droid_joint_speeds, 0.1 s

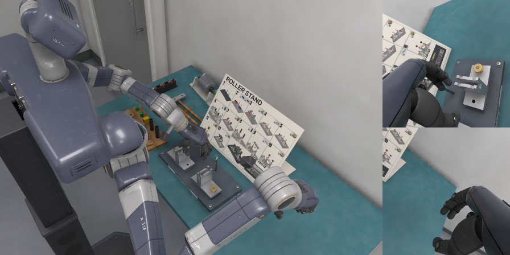R joints 102 75 -57 96 85 -87 -12, 364 -519 367, -1 0 -100, 100 0 -1, 41, tips 15 19 124, 23 74 126, 6 75 125, -10 40 66, -22 39 60. L joints 15 54 -89 101 32 -67 38, 395 -100 163, 1 -1 -100, -67 74 -1, 45, tips 15 -17 125, 24 -77 125, 6 -76 125, -10 -41 66, -21 -39 59. Torso joints 735. Base. Camera -109 -733 1130, 42 56 -71, 79 -61 0

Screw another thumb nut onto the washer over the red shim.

[0.00, 0.01, 0.00, -0.01, 0.01, 0.00, 0.00, 0.58, 0.000, 0.000, 0.000, 0.000, 0.000, 0.000, 0.000, 0.000, 0.000, 0.000, 0.000, 0.000, 0.000, 0.000, 0.000, 1.12, 0.05, -0.48, 0.52, 0.29, 0.34, -0.57, 0.56, 0.000, -0.029, 0.000, 0.000, 0.016, -0.001, 0.000, 0.000, 0.000, 0.000, 0.000, 0.000, 0.000, 0.000, 0.000, -0.003, 0.000, 0.000, 0.00]
